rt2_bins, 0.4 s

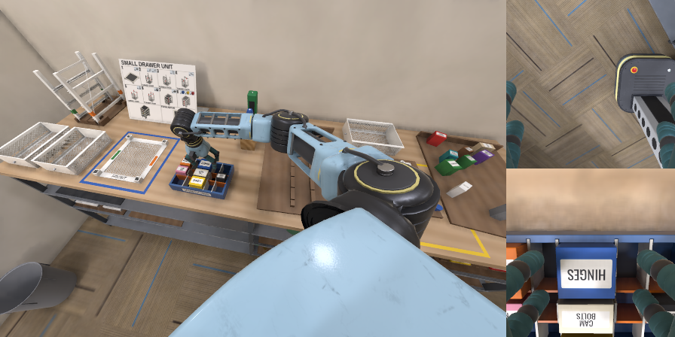R 575 -196 860, 10 -13 -99, -80 -60 -1, 72, tips 19 -44 131, 19 44 131, -19 44 131, -19 -44 131. L 378 427 1142, 0 0 -100, 0 -100 0, 112, tips 19 66 131, 19 -66 131, -19 -66 131, -19 66 131. Base. Head -41 53. Camera 110 -47 1399, 45 -40 -80, -66 -75 0

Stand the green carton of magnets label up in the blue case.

0 77 60 145 132 130 136 91 128 128 128 128 128 128 128 128 128 128 128 128 128 128 128 128 128 128 0 128 128 128 128 128 128 128 128 128 128 128 128 128 128 128 128 128
